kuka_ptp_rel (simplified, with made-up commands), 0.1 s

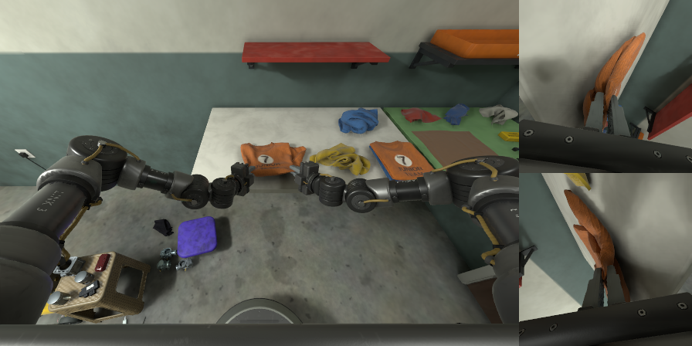R joints 74 38 -119 106 21 -42 3, 628 -135 845, 81 41 -42, -45 -1 -89, 7. L joints 78 21 -125 101 21 -54 14, 627 29 843, 82 -40 -41, 45 1 89, 8. Torso joints 700. Base. Head 0 49. Camera 128 0 1393, 66 0 -75, 0 -100 0

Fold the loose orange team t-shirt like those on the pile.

R: PTP_REL {A1 -0.36, A2 0.05, A3 -0.19, A4 0.41, A5 0.81, A6 -0.30, A7 -0.75}
R: GRIP(4.9)
L: PTP_REL {A1 -1.02, A2 0.27, A3 0.29, A4 0.39, A5 2.08, A6 -0.31, A7 -2.65}
L: GRIP(7.0)
